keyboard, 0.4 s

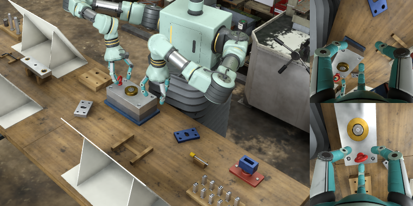R -146 1114 1548, 18 94 -30, -97 12 -21, 55, tips 0 -35 147, 30 18 147, -31 18 146. L 18 1079 1388, 0 100 0, 35 0 -94, 76, tips 0 46 147, 40 -23 147, -40 -23 147. Camera 1243, 0 63 78, 100 -1 0

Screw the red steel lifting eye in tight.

R> a2 w2 i5 q10 j4 L> x1
